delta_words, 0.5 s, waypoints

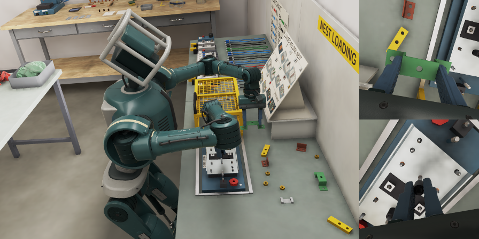R 77 893 1154, 11 99 -9, -67 0 -75, 14. L 226 834 1272, -1 98 -17, -100 0 6, 52. Base. Camera 986, -6 52 85, 99 11 0

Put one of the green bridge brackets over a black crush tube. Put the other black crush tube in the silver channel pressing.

R left 2 down 18 tipleft 1 close 14 L up 1 near 1 tipaway 0 close 10 B500500500
